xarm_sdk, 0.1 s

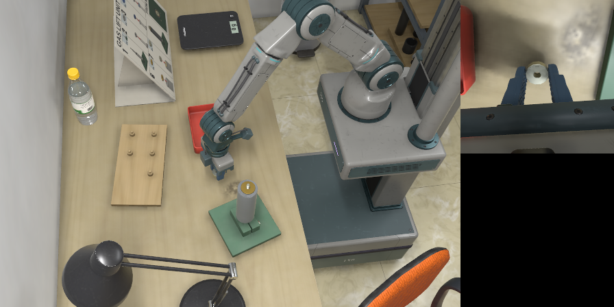R 534 173 35, 0 -1 -100, -35 94 -1, 28. Camera 625 968 1341, -9 -54 -83, -99 13 2
arm.set_servo_cartesian([533.9, 173.0, 35.4, -179.5, -0.2, -159.7])
arm.set_gripper_position(217)

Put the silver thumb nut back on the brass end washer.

arm.set_servo_cartesian([534.0, 173.2, 46.7, -179.5, -0.3, -159.7])
arm.set_gripper_position(1)
